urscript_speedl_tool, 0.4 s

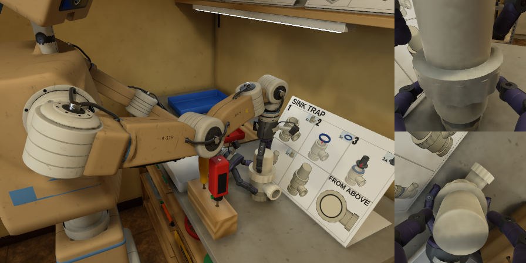R 199 488 721, 0 100 0, -44 0 -90, 73, tips 0 -45 146, 0 44 147. L 200 565 719, 76 26 -59, -61 0 -79, 89, tips 0 53 146, 0 -53 147. Base. Camera 624, -1 47 88, 100 1 0

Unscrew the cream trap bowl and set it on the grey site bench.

speedl(in_tool([0.000, -0.001, 0.000, 0.00, 0.00, 0.00]), a=5) # right
rq_move(105) # right
set_thumb([0.000, 0.000, 0.000]) # right
set_index([0.000, 0.000, 0.000]) # right
speedl(in_tool([0.000, -0.001, -0.002, 0.00, 0.00, 0.00]), a=5) # left
rq_move(78) # left
set_thumb([0.000, -0.010, 0.000]) # left
set_index([0.000, 0.007, 0.000]) # left
set_base([0.000, 0.000, 0.000])
